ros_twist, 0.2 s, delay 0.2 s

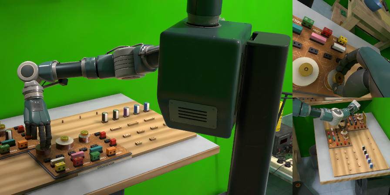R 561 -135 59, 0 0 -100, -67 74 0, 25, tips 15 26 124, 24 67 125, 6 67 125, -10 40 66, -21 39 59. Base. Camera -150 931 705, 31 -88 -36, -94 -35 4

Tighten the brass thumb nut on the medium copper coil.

twist: {linear: {x: -0.005, y: -0.001, z: -0.004}, angular: {x: 0.00, y: 0.00, z: -0.12}}
gripper: {position: 0.019}
thumb: {thumb_x: 0.000, thumb_y: -0.021, thumb_z: 0.000}
index: {index_x: 0.000, index_y: -0.020, index_z: 0.001}
middle: {middle_x: 0.000, middle_y: 0.007, middle_z: 0.001}
ring: {ring_x: 0.000, ring_y: 0.000, ring_z: 0.000}
little: {little_x: 0.000, little_y: 0.000, little_z: 0.000}
cmd_vel: {linear: {x: 0.000, y: 0.000}, angular: {z: 0.00}}
